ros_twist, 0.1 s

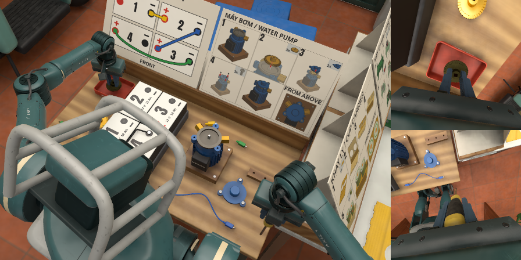R 244 -282 327, 0 0 -100, 0 -100 0, 29. L 558 427 54, 0 -1 -100, -21 98 -1, 19. Base. Camera -98 -231 1163, 48 22 -85, 47 -88 3

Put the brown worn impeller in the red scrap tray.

right_twist: {linear: {x: 0.000, y: 0.000, z: 0.000}, angular: {x: 0.00, y: 0.00, z: 0.00}}
right_gripper: {position: 0.000}
left_twist: {linear: {x: 0.002, y: -0.001, z: -0.038}, angular: {x: 0.00, y: 0.00, z: 0.00}}
left_gripper: {position: 0.000}
cmd_vel: {linear: {x: 0.000, y: 0.000}, angular: {z: 0.00}}
